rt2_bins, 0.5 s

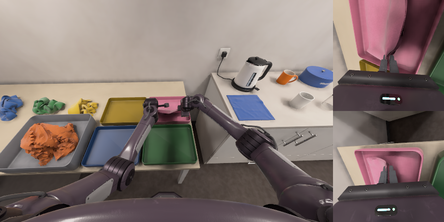R 684 -116 59, 49 1 -87, -87 -2 -49, 5. L 680 87 59, 49 2 -87, -87 -3 -49, 6. Base. Head 0 50. Camera 134 -1 720, 64 0 -77, 0 -100 0

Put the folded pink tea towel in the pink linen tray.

0 115 128 111 127 150 128 255 115 128 111 128 149 128 241 128 128 128 128 128
